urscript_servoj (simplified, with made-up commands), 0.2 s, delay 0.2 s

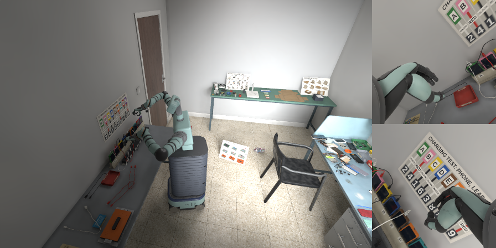R joints 93 90 -63 131 83 -82 95, 501 -235 1147, 34 0 -94, 94 1 34, 7, tips 14 25 91, 15 53 91, 5 37 62. L joints 94 90 -63 131 84 -83 97, 499 242 1147, 35 -1 -94, -94 0 -35, 28, tips 13 -19 105, 18 -60 105, 3 -59 105. Torso joints 236. Base. Camera 95 1469 2147, -6 -83 -55, -100 8 -1
right: servoj([1.6313, 1.5778, -1.0997, 2.2825, 1.4562, -1.4366, 1.6666])
right: rq_move(232)
right: set_thumb([0.014, 0.025, 0.091])
right: set_index([0.015, 0.053, 0.091])
right: set_middle([0.005, 0.037, 0.062])
left: servoj([1.6341, 1.5715, -1.0933, 2.2916, 1.4579, -1.4563, 1.6918])
left: rq_move(166)
left: set_thumb([0.013, -0.019, 0.105])
left: set_index([0.018, -0.060, 0.105])
left: set_middle([0.003, -0.059, 0.105])
set_torso([0.236])
set_base([0.000, 0.000, 0.0000])

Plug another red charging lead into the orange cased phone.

right: servoj([1.6253, 1.5819, -1.0995, 2.2783, 1.4517, -1.4256, 1.6583])
right: rq_move(233)
right: set_index([0.015, 0.054, 0.091])
right: set_middle([0.005, 0.037, 0.063])
left: servoj([1.6372, 1.5608, -1.0958, 2.2871, 1.4584, -1.4656, 1.6965])
left: set_index([0.018, -0.060, 0.106])
set_base([0.002, 0.031, 0.0515])
